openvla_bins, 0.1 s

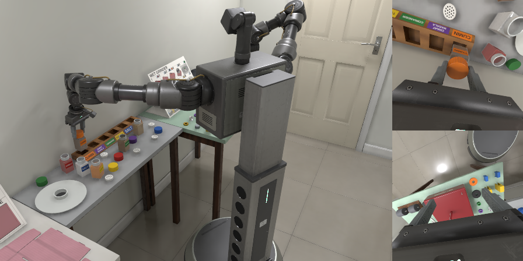R 298 -278 1918, -1 86 51, -59 41 -70, 110. L -586 13 1649, -13 82 56, -44 45 -77, 46. Base. Camera 996, 0 -86 -51

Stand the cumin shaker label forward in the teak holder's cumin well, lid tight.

128 128 128 128 128 128 255 128 132 130 128 127 128 75 128 128 128
